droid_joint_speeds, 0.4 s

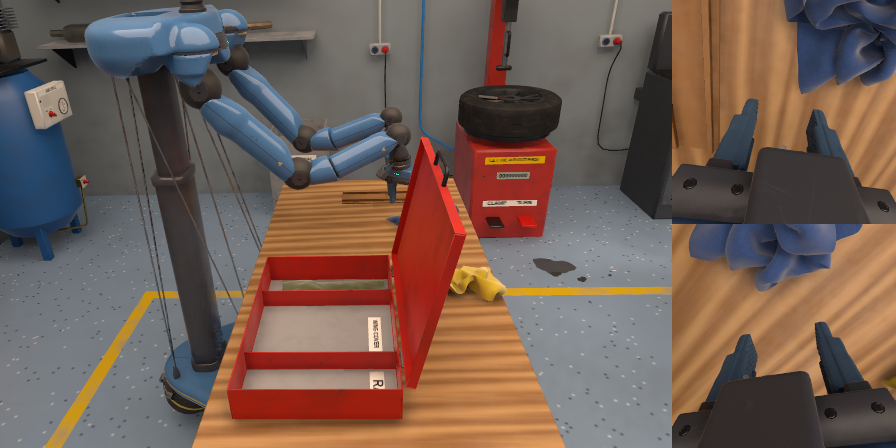R joints -10 36 77 4 -108 -45, 640 -103 142, 8 8 -99, 83 -56 2, 59. L joints -14 36 76 0 -111 13, 622 83 138, 3 0 -100, -1 -100 0, 50. Torso joints 732. Base. Camera 486 -1609 834, -4 89 -45, 100 2 -4

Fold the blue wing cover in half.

[-0.09, 0.11, -0.44, -0.06, 0.21, -0.59, 0.56, 0.03, -0.10, -0.13, 0.02, 0.18, -0.02, 0.65, 0.000, 0.000, 0.000, 0.000]
